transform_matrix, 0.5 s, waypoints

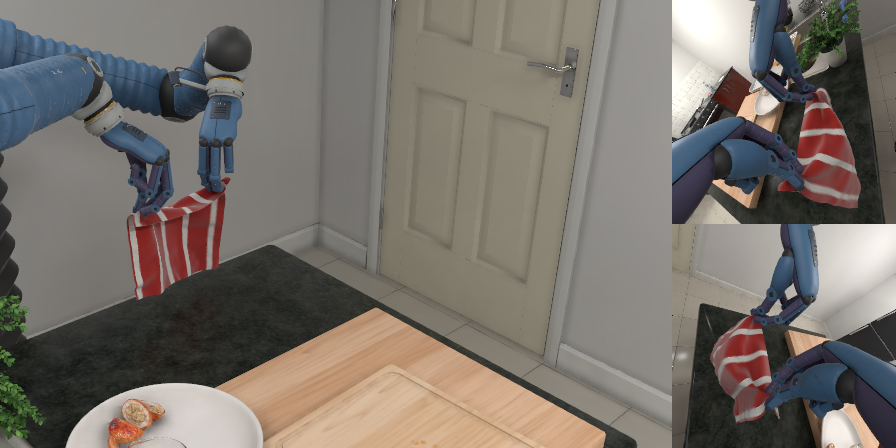R 497 -123 1130, -4 0 -100, 100 -1 -4, 0, tips 15 33 144, 24 46 143, 6 44 142, -9 36 58. L 601 -20 1129, 0 4 -100, 1 100 4, 0, tips 14 -29 144, 24 -43 142, 6 -43 143, -9 -36 58. Camera 819 -1484 1777, 0 90 -44, 100 2 3
right matrix: 0.010 0.999 -0.041 0.497 1.000 -0.010 -0.004 -0.123 -0.004 -0.041 -0.999 1.130; gripper: 0.000; thumb: 0.015 0.033 0.144; index: 0.024 0.046 0.143; middle: 0.006 0.044 0.142; ring: -0.009 0.036 0.058
left matrix: -1.000 0.007 0.000 0.601 0.007 0.999 0.036 -0.020 0.000 0.035 -0.999 1.129; gripper: 0.000; thumb: 0.014 -0.029 0.144; index: 0.024 -0.043 0.142; middle: 0.006 -0.043 0.143; ring: -0.009 -0.036 0.058

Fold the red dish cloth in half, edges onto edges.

right matrix: 0.000 0.999 -0.042 0.496 1.000 -0.001 -0.003 -0.121 -0.003 -0.042 -0.999 1.130; thumb: 0.016 0.047 0.143; index: 0.022 0.039 0.140; middle: 0.006 0.037 0.138
left matrix: -1.000 0.004 -0.003 0.601 0.004 0.999 0.042 -0.016 0.003 0.042 -0.999 1.130; thumb: 0.015 -0.044 0.143; index: 0.021 -0.036 0.139; middle: 0.006 -0.036 0.139; ring: -0.009 -0.035 0.058
